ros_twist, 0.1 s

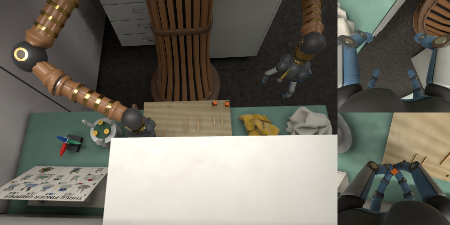R 617 -166 91, 1 0 -100, 46 89 1, 12, tips 0 -16 178, 19 0 179, 0 15 178, -17 0 179. L 341 500 108, 0 0 -100, -1 -100 0, 150, tips 0 85 179, 85 0 179, 0 -84 179, -84 0 179. Base. Camera 861 50 1125, -33 -10 -94, -1 99 -10

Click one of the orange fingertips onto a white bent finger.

right_twist: {linear: {x: -0.048, y: -0.110, z: 0.194}, angular: {x: -0.01, y: -0.01, z: -0.31}}
right_gripper: {position: 0.000}
right_thumb: {thumb_x: 0.000, thumb_y: 0.000, thumb_z: 0.000}
right_index: {index_x: 0.000, index_y: 0.000, index_z: 0.000}
right_middle: {middle_x: 0.000, middle_y: 0.000, middle_z: 0.000}
right_ring: {ring_x: 0.000, ring_y: 0.000, ring_z: 0.000}
left_twist: {linear: {x: 0.000, y: 0.000, z: 0.000}, angular: {x: 0.00, y: 0.00, z: 0.00}}
left_gripper: {position: 0.150}
left_thumb: {thumb_x: 0.000, thumb_y: 0.000, thumb_z: 0.000}
left_index: {index_x: 0.000, index_y: 0.000, index_z: 0.000}
left_middle: {middle_x: 0.000, middle_y: 0.000, middle_z: 0.000}
left_ring: {ring_x: 0.000, ring_y: 0.000, ring_z: 0.000}
cmd_vel: {linear: {x: 0.000, y: 0.000}, angular: {z: 0.00}}
